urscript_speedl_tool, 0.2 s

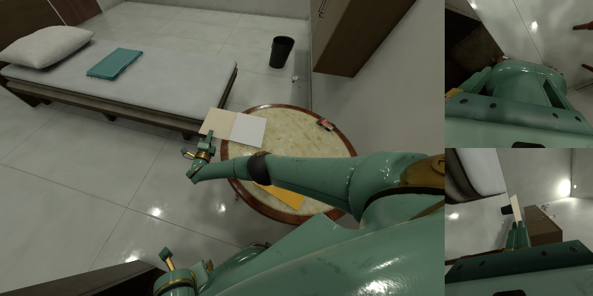R -56 563 429, 23 -1 97, 0 -100 -1, 0. L -95 613 -98, 1 100 0, 88 0 48, 110. Camera 1064, 0 85 52, 100 0 0

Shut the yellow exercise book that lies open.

speedl(in_tool([-0.001, 0.001, -0.002, 0.00, 0.00, 0.00]), a=5) # right
rq_move(255) # right
speedl(in_tool([0.000, 0.000, 0.000, 0.00, 0.00, 0.00]), a=5) # left
rq_move(0) # left
